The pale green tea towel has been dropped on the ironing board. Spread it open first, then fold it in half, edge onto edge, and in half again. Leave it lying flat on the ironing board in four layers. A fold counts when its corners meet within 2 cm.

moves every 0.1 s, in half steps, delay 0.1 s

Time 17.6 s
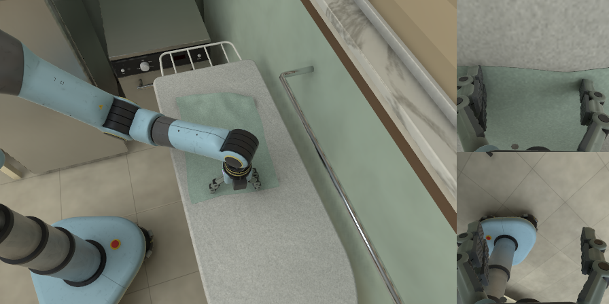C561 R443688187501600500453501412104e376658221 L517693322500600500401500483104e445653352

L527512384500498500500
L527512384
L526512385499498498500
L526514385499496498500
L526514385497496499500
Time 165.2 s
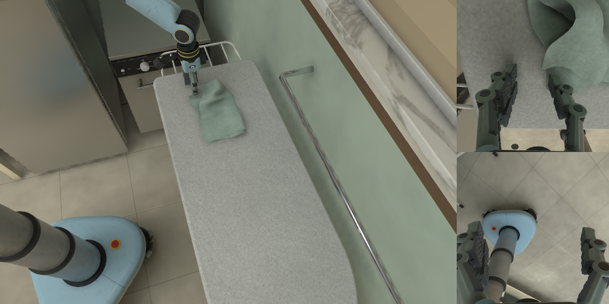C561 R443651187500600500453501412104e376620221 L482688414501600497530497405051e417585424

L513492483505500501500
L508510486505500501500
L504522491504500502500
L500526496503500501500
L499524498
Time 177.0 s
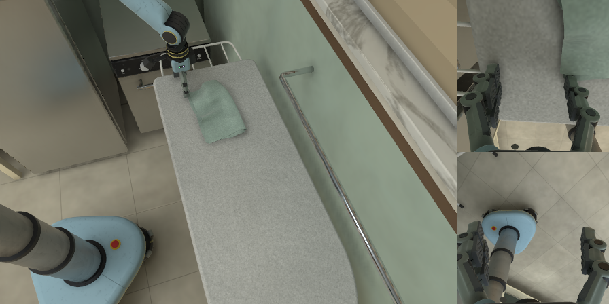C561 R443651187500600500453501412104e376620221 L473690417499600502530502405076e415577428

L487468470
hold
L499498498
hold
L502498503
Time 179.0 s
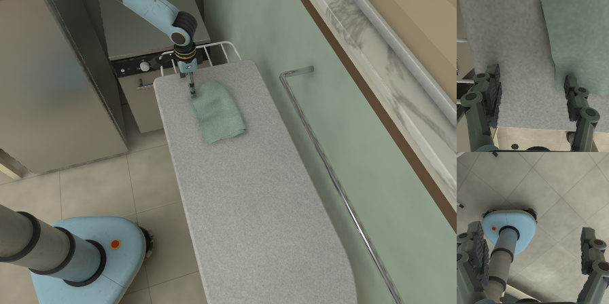C561 R443651187500600500453501412104e376620221 L479691417499600502530502405076e415587423

hold
hold
L502470499499496498500
L504440495497490499500
L515424478497484499500
L527430454497478499503
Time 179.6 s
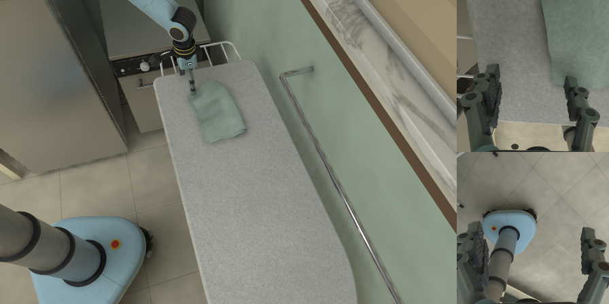C561 R443651187500600500453501412104e376620221 L479684417500600501534501406076e420573427

L538450434499472498500
L546472424505470497500
L550486420515468489500
L554490418525466483500
L553494416533466476500
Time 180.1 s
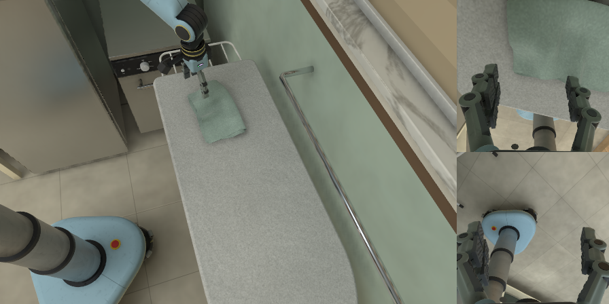C561 R443651187500600500453501412104e376620221 L490674400504600508556505417079e420587421

L549496413537466472500
L534504411540468465500
L515512408541470462500
L494522406539472463500
L481528412534474466500
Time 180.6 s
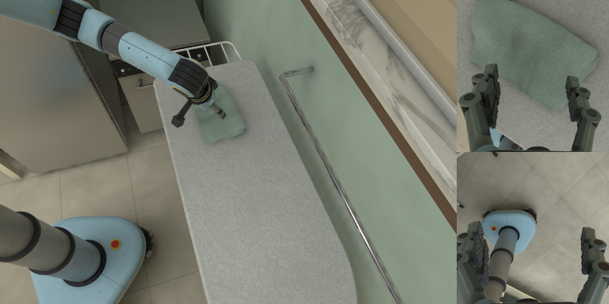C561 R443651187500600500453501412104e376620221 L498675378522588542579509439079e414623388

L474530420527480470500
L475526429520486474500
L479522440511492484500
L484518454504494491500
L491512473
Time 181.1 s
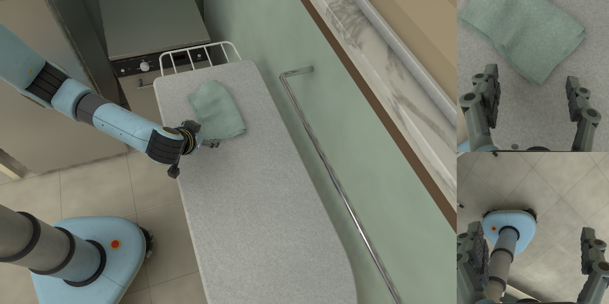C561 R443651187500600500453501412104e376620221 L493682360531574560588501452079e404633362

hold
hold
hold
hold
L503498505502518499503
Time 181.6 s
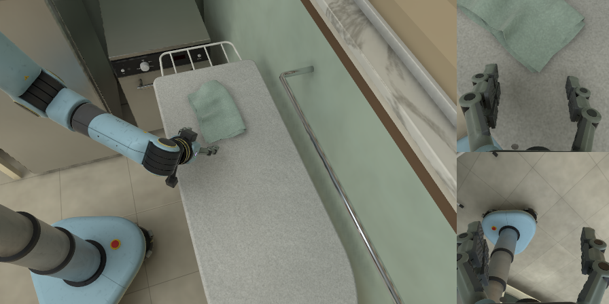C561 R443651187500600500453501412104e376620221 L492683358532573560588500453079e403633360

L507500512505536497506
L508500518506552494500
L509500520506562494503
L509500520506566494500
L508500518505566493500
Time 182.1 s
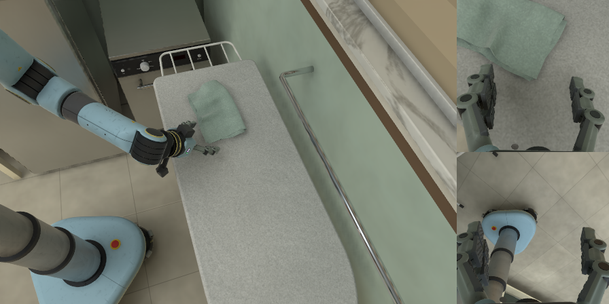C561 R443651187500600501453501412104e376620221 L494683362555569547565500424088e392631375

L507500517502560492500
L505500513501550495500
L502500508501530497500
L501500502499512498503
hold
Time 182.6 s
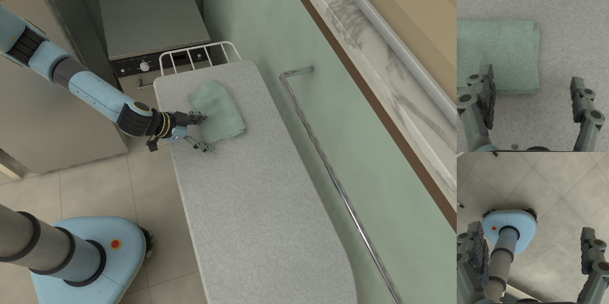C561 R443651187500600500453501412104e376620221 L496683365572565523530500404088e388624392

hold
hold
hold
hold
L488476491497498511503
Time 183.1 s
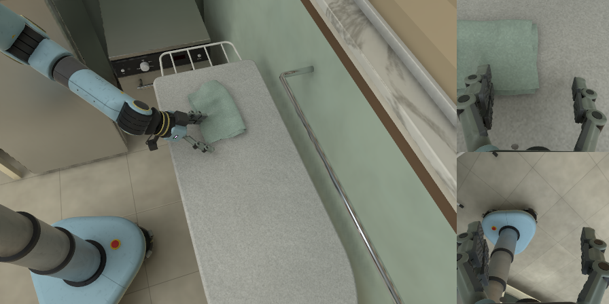C561 R443651187500600500453501412104e376620221 L496683365572565522529500404091e388624392

L476454479494498525507
L470438464490500534500
L468434456487500538505
L467428447490500531500
L468428442494500522500
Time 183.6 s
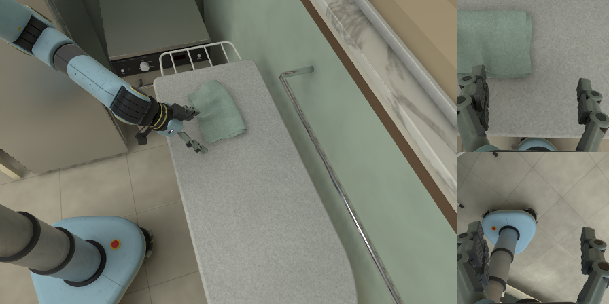C561 R443651187500600500453501412104e376620221 L489671358555582517530500405103e395621397

L470432441
L475438445498500508500
L480448454498500508500
L483458463498500508500
L490476478
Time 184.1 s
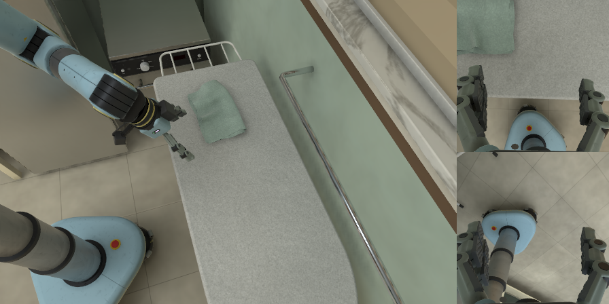C561 R443651187500600500453501412104e376620221 L483655345547587515529500404103e397627386

hold
hold
hold
L500498500
hold
hold
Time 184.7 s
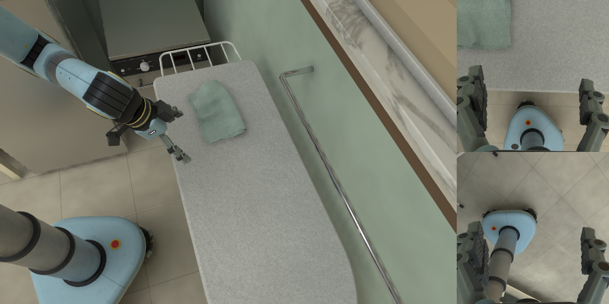C561 R443651187500600500453501412104e376620221 L482653343546588514530500404103e398628384

hold
hold
hold
hold
hold
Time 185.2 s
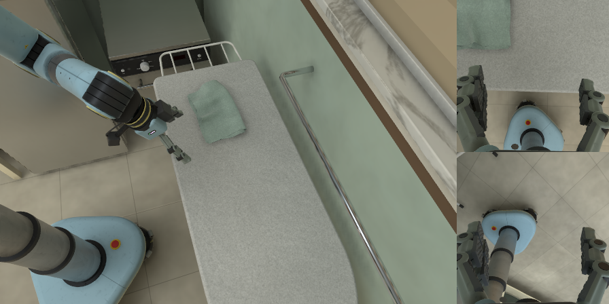C561 R443651187500600500453501412104e376620221 L482653343546588514530500404103e398628384

hold
hold
hold
hold
hold
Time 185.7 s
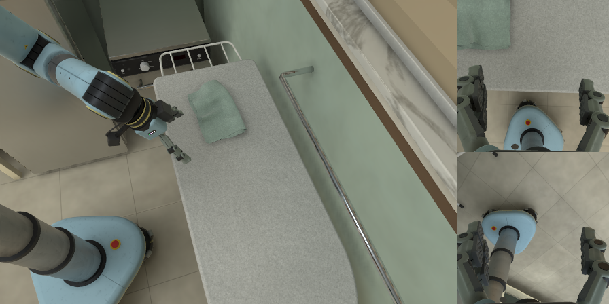C561 R443651187500600500453501412104e376620221 L482653343546588514530500404103e398628384

done
